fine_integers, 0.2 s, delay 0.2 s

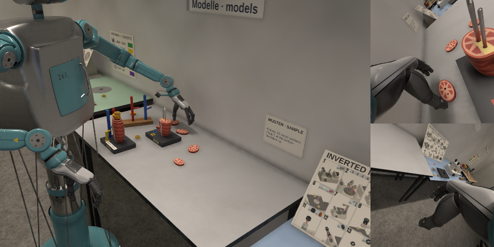R 367 -370 151, 1 0 -100, 100 0 1, 65, tips 15 7 125, 21 87 126, 4 87 125. L 453 456 74, 1 0 -100, -95 31 -1, 85, tips 15 3 124, 21 -97 126, 4 -97 126. Base. Camera 851 -1048 750, -22 89 -41, 97 25 0
36698,-36990,15121,22134,22187,170,6546,1507,671,12483,2101,8716,12565,418,8718,12533,45300,45612,7371,-18393,25417,-119,8548,1479,347,12444,2125,-9728,12570,370,-9674,12572,0,0,0

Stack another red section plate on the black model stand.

36692,-36995,15116,22134,22187,171,6539,1517,726,12479,2104,8653,12565,415,8698,12530,45438,45557,3981,-18378,25371,-66,8554,1489,276,12450,2121,-9724,12573,374,-9607,12572,-3,1,0
